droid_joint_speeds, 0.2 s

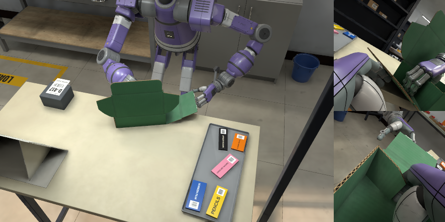R joints 78 14 -52 82 78 -86 -60, 468 45 817, 0 0 -100, -37 93 0, 51, tips 15 14 124, 21 80 125, 4 81 125, -13 81 122. L joints -12 66 -12 118 42 28 68, 350 195 831, 28 -91 -30, -95 -23 -21, 76, tips 14 -2 124, 21 -92 125, 4 -92 125, -13 -93 121. Torso joints 389. Base. Camera 1414 398 1916, -64 -20 -74, -28 96 -2

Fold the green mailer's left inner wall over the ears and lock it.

[0.00, 0.00, 0.00, 0.00, 0.00, 0.00, 0.00, 0.43, 0.000, 0.000, 0.000, 0.000, 0.000, 0.000, 0.000, 0.000, 0.000, 0.000, 0.000, 0.000, 0.00, 0.02, 0.17, 0.18, 0.02, -0.17, -0.15, 0.21, 0.000, 0.000, 0.000, 0.000, 0.000, 0.000, 0.000, 0.000, 0.000, 0.000, 0.000, 0.000, 0.000, 0.000, 0.000, 0.00]
